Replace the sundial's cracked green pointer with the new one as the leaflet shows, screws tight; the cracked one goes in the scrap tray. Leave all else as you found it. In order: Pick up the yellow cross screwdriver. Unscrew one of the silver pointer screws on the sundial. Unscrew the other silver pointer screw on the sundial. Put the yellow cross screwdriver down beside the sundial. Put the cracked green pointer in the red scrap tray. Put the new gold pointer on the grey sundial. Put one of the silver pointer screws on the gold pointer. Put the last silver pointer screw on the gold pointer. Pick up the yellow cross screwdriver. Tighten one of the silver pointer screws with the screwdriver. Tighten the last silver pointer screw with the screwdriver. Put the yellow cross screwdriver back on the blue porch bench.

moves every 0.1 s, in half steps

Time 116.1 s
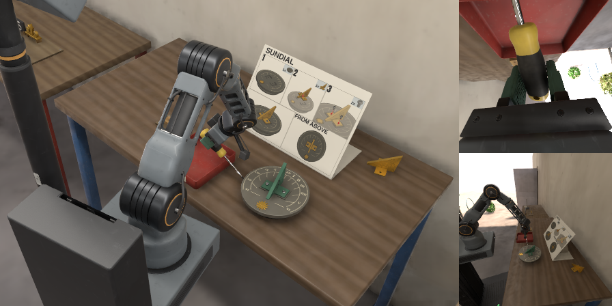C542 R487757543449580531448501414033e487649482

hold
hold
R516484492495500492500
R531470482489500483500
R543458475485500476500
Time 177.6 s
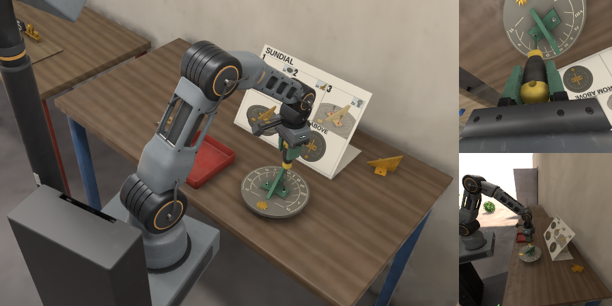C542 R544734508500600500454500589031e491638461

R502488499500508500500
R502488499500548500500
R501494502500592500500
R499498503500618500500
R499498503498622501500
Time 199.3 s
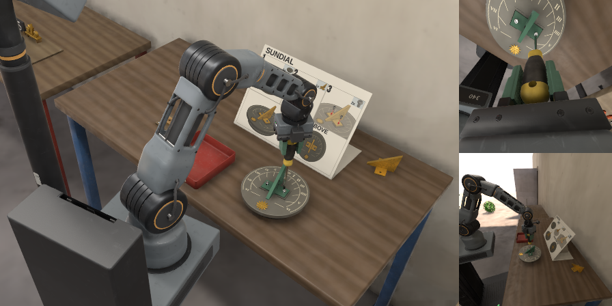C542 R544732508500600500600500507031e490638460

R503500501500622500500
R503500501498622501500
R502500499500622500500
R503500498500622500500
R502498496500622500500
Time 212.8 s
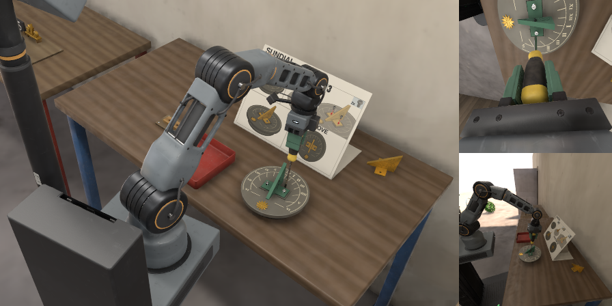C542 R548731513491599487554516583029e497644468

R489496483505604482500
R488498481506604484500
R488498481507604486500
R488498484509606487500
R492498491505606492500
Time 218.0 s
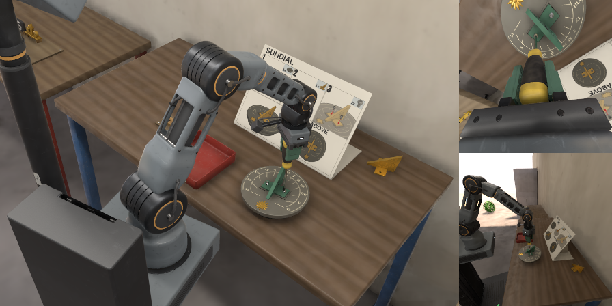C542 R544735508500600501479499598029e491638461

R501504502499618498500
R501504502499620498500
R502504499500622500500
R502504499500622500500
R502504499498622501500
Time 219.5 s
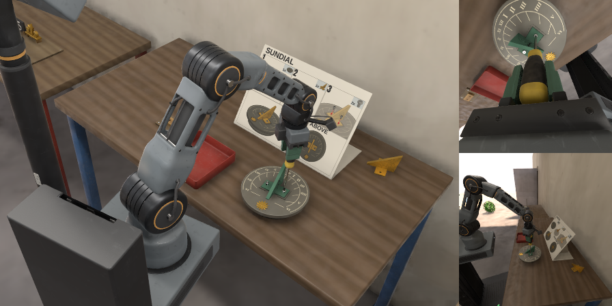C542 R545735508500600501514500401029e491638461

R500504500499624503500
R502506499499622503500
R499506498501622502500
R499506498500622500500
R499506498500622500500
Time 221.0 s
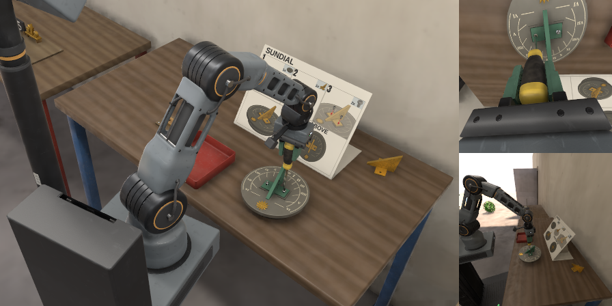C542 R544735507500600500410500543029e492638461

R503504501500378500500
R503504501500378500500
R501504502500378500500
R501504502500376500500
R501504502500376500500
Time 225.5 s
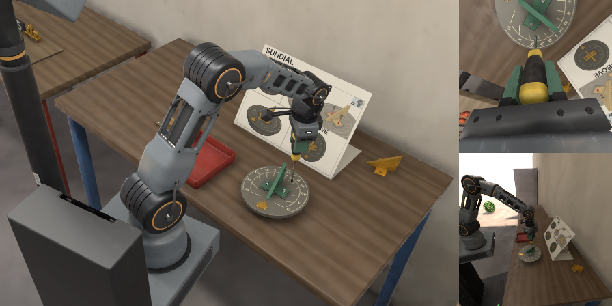C542 R552728509498600507494493600029e492638459

R566512522516604518500
R563516528516604521500
R557516537515604524500
R551520546513604527500
R547532551512598530500
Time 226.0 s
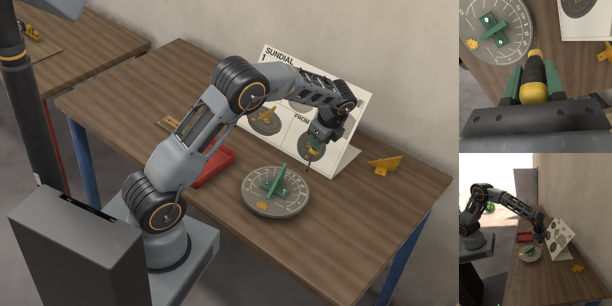C542 R567733518491596525578491562029e505648463

R541550550509588530500
R527570530506556520500
R513582506503524508500
R510574475496506500500
R515556450491502497500
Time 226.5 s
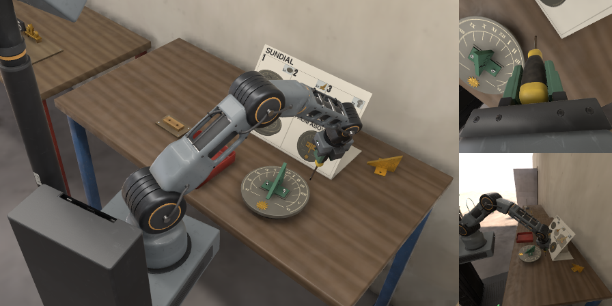C542 R573750520490595530595500531030e515660467

R518544436488500496500
R518550432485500495500
R518556439482498495500
R518558446480498494500
R518560450480498494500
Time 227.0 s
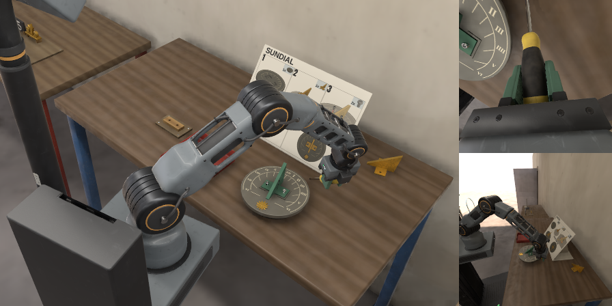C542 R578762504494598520595500531029e519663464

R516568451480500494500
R512570459480500494500
R509572466478498492500
R508568476481498493500
R507566481482500495500
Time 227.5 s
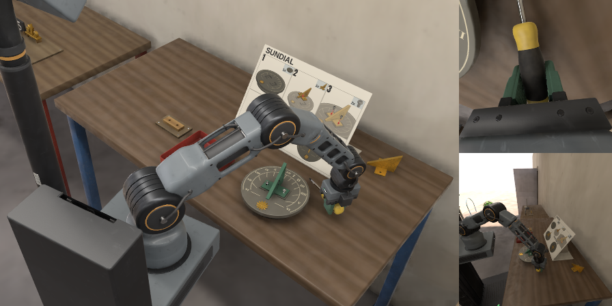C542 R581779496498600506595500531029e525672465

R504550488485500495500
R503534491
R501518494493500497500
R501508497494498499500
hold
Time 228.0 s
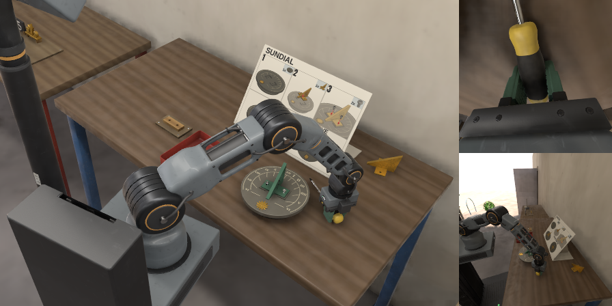C542 R582784494500600501595500532029e526677466

R499504498
R499504498497500499516
hold
hold
hold
hold
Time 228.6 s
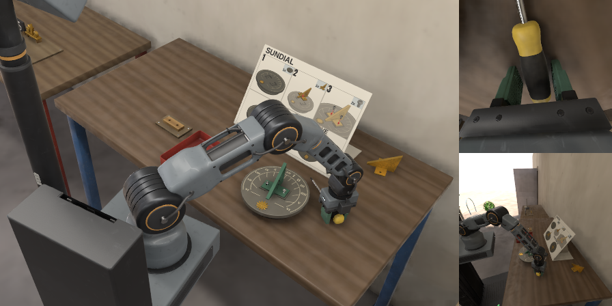C542 R582785494500600500595500532045e526677466

hold
hold
hold
R500482500
R498460501
R497440502500502500500
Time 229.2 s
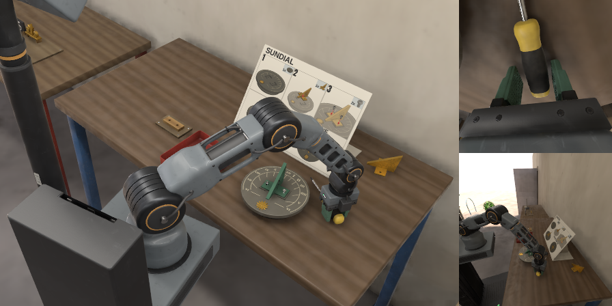C542 R582781494500600500595500532045e525675466

R492426503500504500503
R478410502500512500500
R456404505500524500493
R425428513500540500500
R400460522499556503485
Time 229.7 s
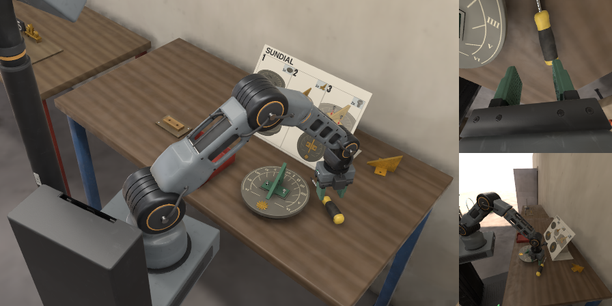C542 R573760495501600500599499515048e515657464

R384482534499564503500
R384488546498566501480
R390492559500566500500
R403498564501562502497
R429512553501548502500
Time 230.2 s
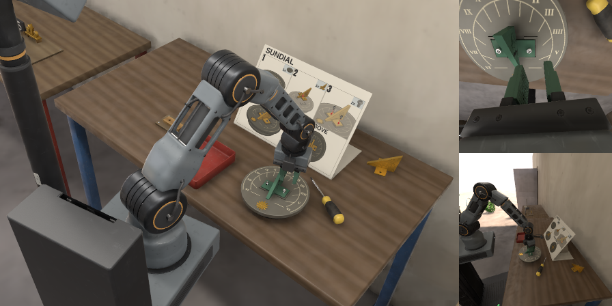C542 R547757506501600500593499464027e500647468

R456522535501530502500
R480518517501516502500
hold
hold
hold
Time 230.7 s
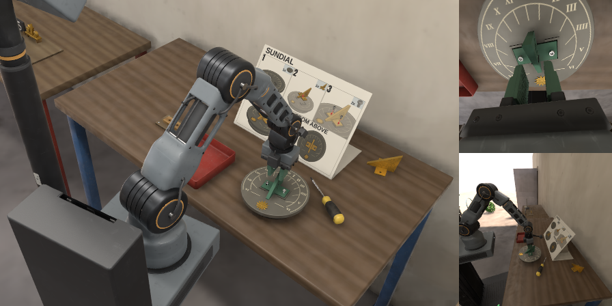C542 R539760512500600500584500446027e498648472

R503524501500498500500
R506550501500496500500
R504560502
R501550502
R498528501
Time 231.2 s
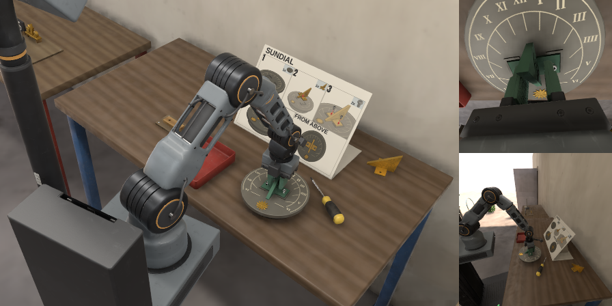C542 R539770513500600500585501447027e503654476

hold
hold
R500498500500500500480
hold
R500500500
hold
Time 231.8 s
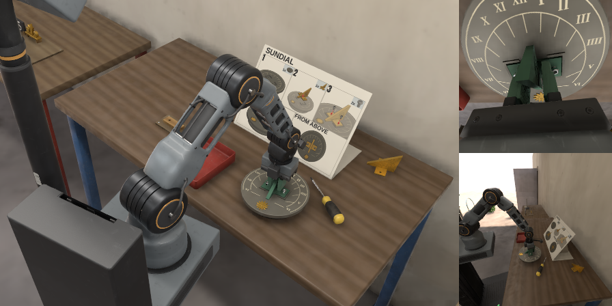C542 R539771513500600500585500448016e503654476

hold
hold
hold
R502500499500500500496
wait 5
R502492499
R502484499
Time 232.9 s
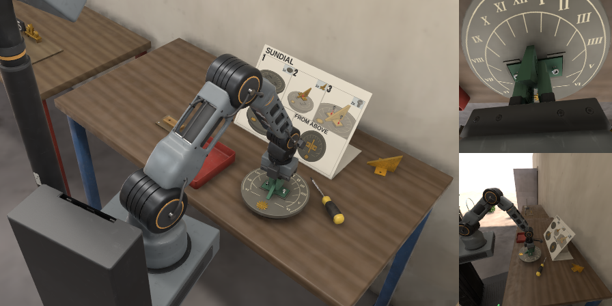C542 R539771513500600500585500447010e503654476

R502478499
R500480500
R500486500
hold
R498494501
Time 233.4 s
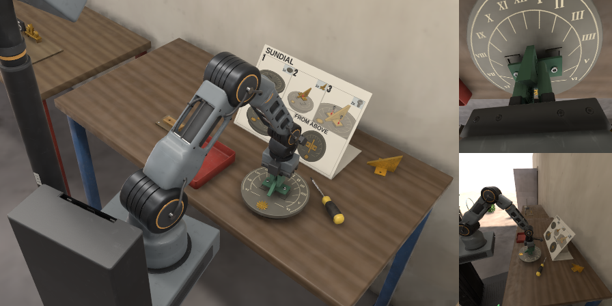C542 R540768513500600500585500447010e502652475

hold
R500496500
hold
R493492504
R475480516
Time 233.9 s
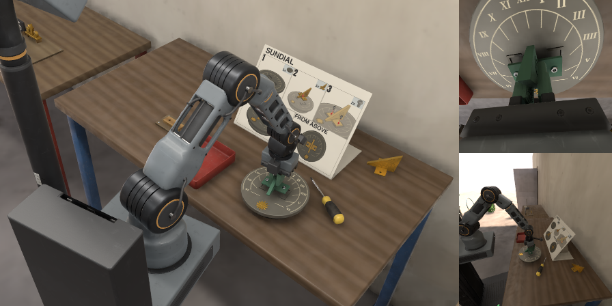C542 R538767513500600500585500447010e501652475

R450474532
R425480550
R409492558
R401498561
R400500559
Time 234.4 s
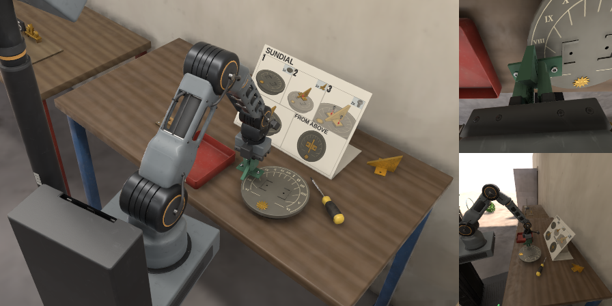C542 R517764527500600500585500447010e490649480

R401498561
R401498561
R403494560
R402494558
R402500558
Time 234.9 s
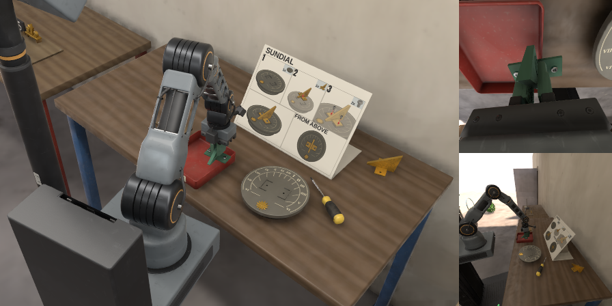C542 R492764542500600500585500447010e477650487

R411508554
R432518542
R458520527
R481512512
R495502503
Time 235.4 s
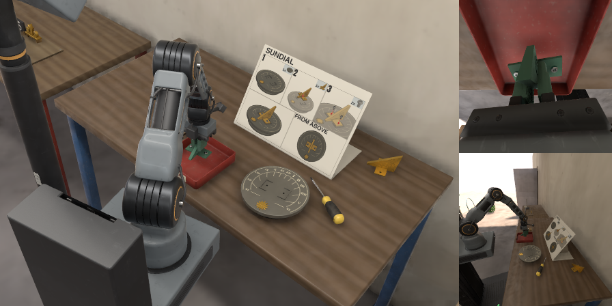C542 R479768550500600500585500447010e470655493

hold
hold
hold
R500518500
R501538497
R499552498
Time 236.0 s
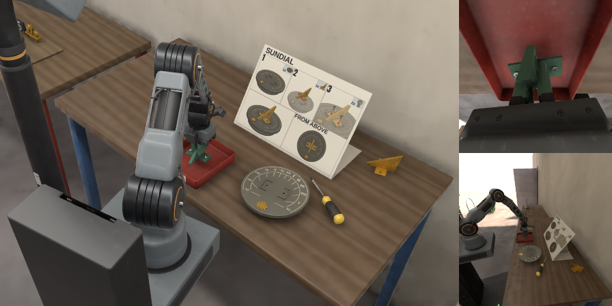C542 R479773549500600500585500447010e470657495

R500548500
R500534500
R500520500
hold
hold
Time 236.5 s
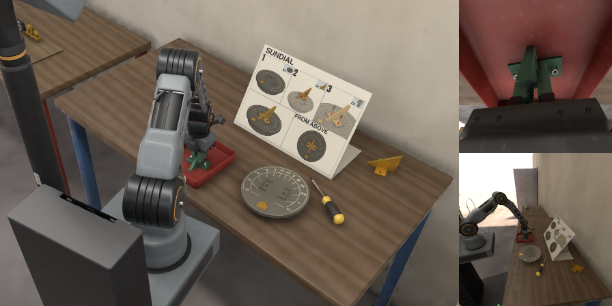C542 R479780549500600500585500447010e471663499

R500498500
hold
R500500500500500500515
hold
hold
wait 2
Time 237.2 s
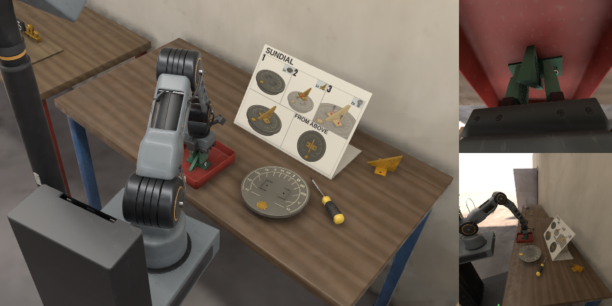C542 R479780549500600500585500447025e471663499

hold
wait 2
R500484500
R500466500
R500456500
R502452499
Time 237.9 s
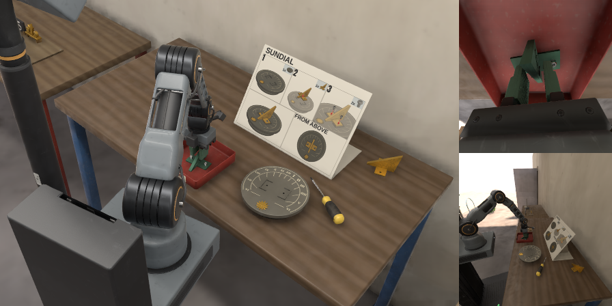C542 R479775549500600500585500447025e470659497

R506438494
R509426485
R519434455
R528456425
R545482407
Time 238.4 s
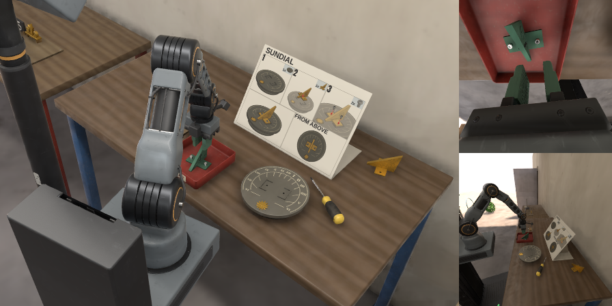C542 R482760541500600501585500447025e471647485

R558500406
R571510411
R577512420
R565508439
R546504461
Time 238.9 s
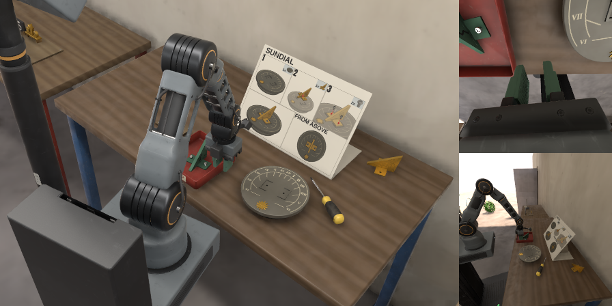C542 R499761519499600501585501447025e479641475

R523502480
hold
hold
hold
hold
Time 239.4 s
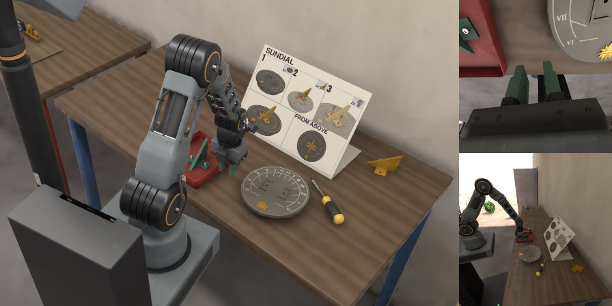C542 R502761517500600500585500447025e481641474

hold
B507500494
B519500483
B532499469
R505502504 B544498458
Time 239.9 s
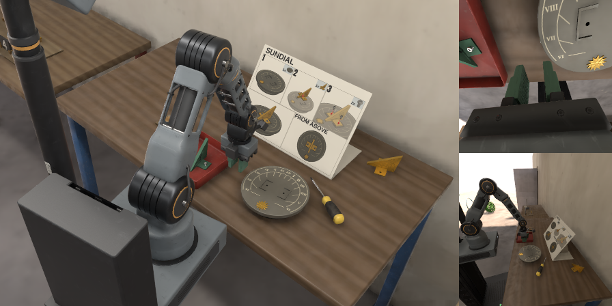C542 R512761522500600500582500442025e486641479

B553497449
B560497445
B565497441
B566497441
B563497441
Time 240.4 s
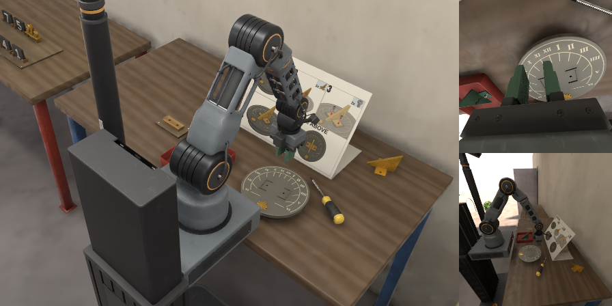C542 R550761535500600500568500427025e515641497

B558497446
B550498454
B539498465
B526499477
R497498498 B513499490
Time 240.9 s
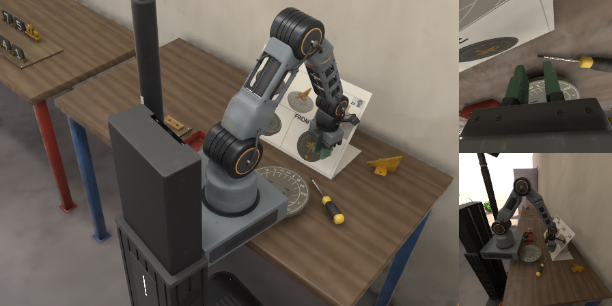C542 R575761538500600500558500418025e538641507

hold
hold
hold
hold
R499500502
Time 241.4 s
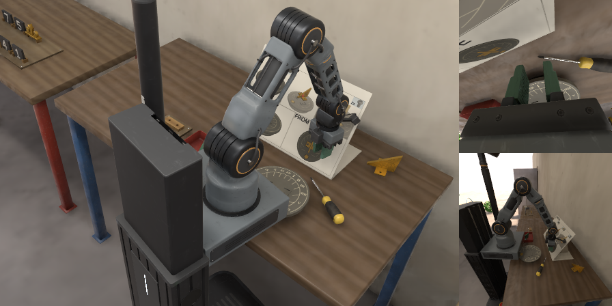C542 R575761539500600500558500418025e539641508

hold
hold
hold
R520500485500504500500 B500500500
R543500466500508500500
R567504449500510500500
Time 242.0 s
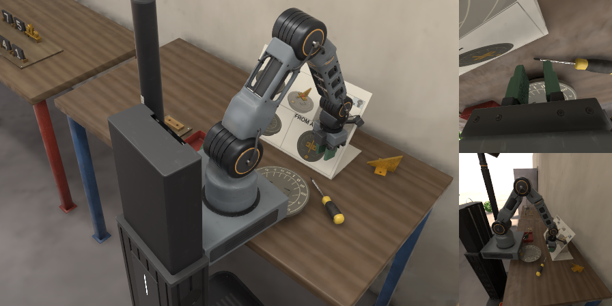C542 R579761536500600500556500417025e541642506

R581506439500512500504
R589508437500514500500
R591506438500516500500
R593508445498520499500
R598508456498524499500
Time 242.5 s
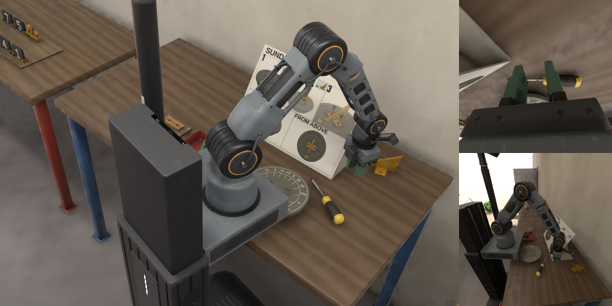C542 R602763520500600501544501410029e553647499

R601508477498534499497
R598506499500542500500
R587506528500548500507
R576508552501552498500
R561506571499552497500
